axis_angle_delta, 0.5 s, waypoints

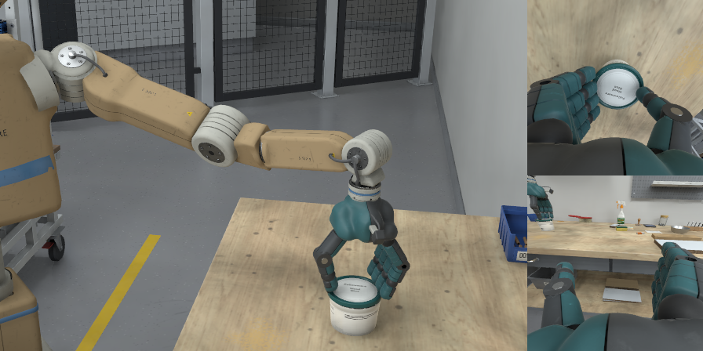R 636 -272 74, 65 75 -7, 76 -66 2, 156, tips 0 -96 181, 43 93 184, 14 93 184, -14 93 184, -43 93 184. L 632 550 105, -1 1 -100, -45 -89 0, 73, tips 0 54 180, 43 -45 184, 14 -45 184, -14 -45 184, -43 -45 184. Camera 1555 -369 868, -74 55 -39, 59 81 1

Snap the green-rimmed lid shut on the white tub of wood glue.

right position: 0.0 0.0 0.0
left position: 0.0 0.0 -1.0; rotation: -0.74 0.67 -0.02 0.8; gripper: 5.8; thumb: 0.0 -1.3 -0.1; index: 0.0 0.6 -0.1; middle: 0.0 0.6 -0.1; ring: 0.0 0.6 -0.1; little: 0.0 0.6 -0.1
